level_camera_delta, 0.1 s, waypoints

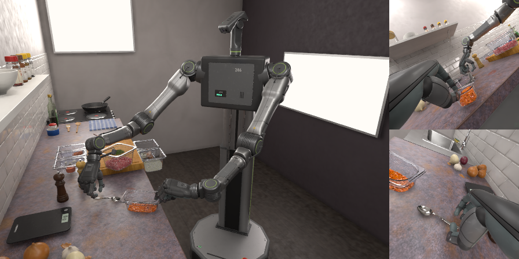R -460 696 1101, 14 99 2, -16 4 -99, 10, tips 20 36 128, 21 76 130, 8 51 88, -12 47 78, -25 47 70. L -158 659 1008, -70 71 12, 71 71 -4, 0, tips 19 -45 147, 20 -65 149, 7 -53 74, -12 -51 67, -26 -50 60. Camera 722, 0 32 95, 100 0 0

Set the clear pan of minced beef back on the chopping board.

R490440500500500500499t500500500i500500500m500501499r500501501l500499501 L500499500500500500500t500491497i502511496m500501501r500501500l501501500
